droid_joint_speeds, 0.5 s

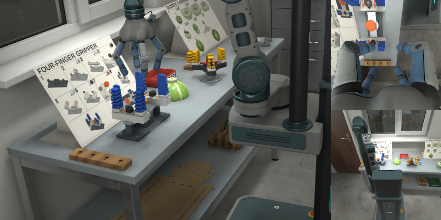R joints -83 67 3 90 -3 87 -113, 406 262 251, 1 0 -100, -66 75 0, 80, tips 0 -50 157, 49 0 158, 0 49 157, -50 0 158. Torso joints 459. Base. Camera -302 1475 706, 43 -81 -40, -90 -43 -9

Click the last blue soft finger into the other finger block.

done
